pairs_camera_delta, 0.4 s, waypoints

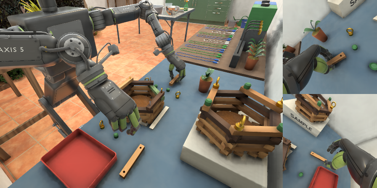R -49 85 413, 1 79 61, 83 33 -44, 34, tips 15 22 125, 24 71 126, 6 71 125, -10 40 66, -21 39 60. L 195 -87 849, 1 79 62, -83 -33 44, 13, tips 15 -32 125, 24 -60 125, 6 -60 125, -10 -43 55, -22 -42 51. Base. Camera 482, -3 -78 -62

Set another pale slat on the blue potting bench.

R: rotation rx=+0.1 ry=+0.0 rz=+0.0 grip=+1 thumb thumb_x=+0 thumb_y=+0 thumb_z=+0 index index_x=+0 index_y=+0 index_z=+0 ring ring_x=+0 ring_y=+1 ring_z=-1 little little_x=+0 little_y=+0 little_z=+0 | L: position x=+0 y=+5 z=+4 rotation rx=+0.0 ry=-0.3 rz=-0.1 grip=-13 thumb thumb_x=+1 thumb_y=-12 thumb_z=-4 index index_x=-1 index_y=+5 index_z=-2 middle middle_x=-1 middle_y=+5 middle_z=-2 ring ring_x=+0 ring_y=+0 ring_z=+0 little little_x=+1 little_y=+1 little_z=+0 | base forward=+0 left=+0 turn_left=+0.0
